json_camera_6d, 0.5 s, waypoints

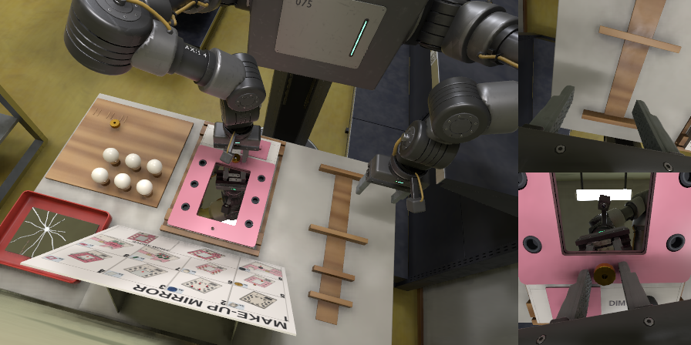R -63 -42 839, -10 47 88, -99 -7 -8, 36. L 278 49 730, -10 47 88, -97 -25 3, 74. Base. Camera 767, 10 -47 -88
{"right": {"position": [-0.063, -0.042, 0.839], "rotation": [-0.024, 0.881, -0.473, -0.994, -0.070, -0.080], "gripper": 0.036}, "left": {"position": [0.278, 0.049, 0.730], "rotation": [-0.233, 0.846, -0.479, -0.968, -0.250, 0.029], "gripper": 0.074}, "base": [0.000, 0.000, 0.000]}

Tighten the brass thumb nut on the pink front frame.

{"right": {"position": [-0.063, -0.042, 0.839], "rotation": [-0.128, 0.869, -0.478, -0.986, -0.161, -0.030], "gripper": 0.000}, "left": {"position": [0.278, 0.049, 0.730], "rotation": [-0.233, 0.846, -0.479, -0.968, -0.250, 0.029], "gripper": 0.074}, "base": [0.000, 0.000, 0.000]}
